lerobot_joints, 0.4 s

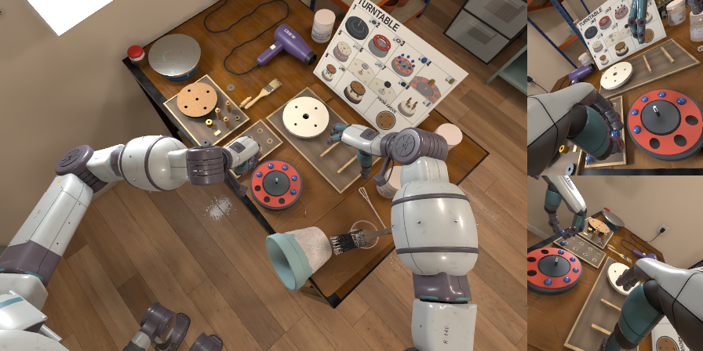R joints -50 137 88 72 117 -63 -44, 899 -215 903, 1 0 -100, 38 92 0, 119, tips 21 -14 151, 30 130 153, 6 130 154. L joints 96 32 -55 116 38 -100 60, 740 41 852, -1 0 -100, -100 2 1, 11, tips 22 -41 153, 34 -72 154, 9 -74 155. Torso joints 279. Base. Camera 481 -184 1695, 29 18 -94, 51 -86 -1
{"right_j1.pos": -49.7, "right_j2.pos": 136.7, "right_j3.pos": 88.0, "right_j4.pos": 72.5, "right_j5.pos": 117.1, "right_j6.pos": -63.2, "right_j7.pos": -44.2, "right_grip.pos": 100, "right_thumb_x.pos": 21.1, "right_thumb_y.pos": -14.0, "right_thumb_z.pos": 151.3, "right_index_x.pos": 29.9, "right_index_y.pos": 130.0, "right_index_z.pos": 153.3, "right_middle_x.pos": 6.1, "right_middle_y.pos": 130.4, "right_middle_z.pos": 154.1, "left_j1.pos": 96.1, "left_j2.pos": 31.9, "left_j3.pos": -55.4, "left_j4.pos": 116.4, "left_j5.pos": 38.1, "left_j6.pos": -100.2, "left_j7.pos": 60.2, "left_grip.pos": 10, "left_thumb_x.pos": 21.5, "left_thumb_y.pos": -41.2, "left_thumb_z.pos": 153.2, "left_index_x.pos": 33.9, "left_index_y.pos": -72.1, "left_index_z.pos": 154.2, "left_middle_x.pos": 9.2, "left_middle_y.pos": -74.0, "left_middle_z.pos": 154.6, "t1.pos": 279.5, "forward.pos": 0.0, "left.pos": 0.0, "turn_left.pos": 0.0}

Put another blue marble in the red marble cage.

{"right_j1.pos": -49.7, "right_j2.pos": 136.7, "right_j3.pos": 88.0, "right_j4.pos": 72.5, "right_j5.pos": 117.2, "right_j6.pos": -63.2, "right_j7.pos": -44.2, "right_grip.pos": 100, "right_thumb_x.pos": 21.9, "right_thumb_y.pos": -14.0, "right_thumb_z.pos": 151.5, "right_index_x.pos": 29.9, "right_index_y.pos": 130.2, "right_index_z.pos": 153.8, "right_middle_x.pos": 6.0, "right_middle_y.pos": 130.2, "right_middle_z.pos": 154.1, "left_j1.pos": 97.5, "left_j2.pos": 25.0, "left_j3.pos": -58.4, "left_j4.pos": 115.1, "left_j5.pos": 35.7, "left_j6.pos": -102.8, "left_j7.pos": 62.8, "left_grip.pos": 0, "left_thumb_x.pos": 21.5, "left_thumb_y.pos": -44.9, "left_thumb_z.pos": 152.3, "left_index_x.pos": 33.4, "left_index_y.pos": -71.1, "left_index_z.pos": 153.8, "left_middle_x.pos": 9.1, "left_middle_y.pos": -71.5, "left_middle_z.pos": 153.8, "t1.pos": 279.3, "forward.pos": 0.0, "left.pos": 0.1, "turn_left.pos": 0.0}
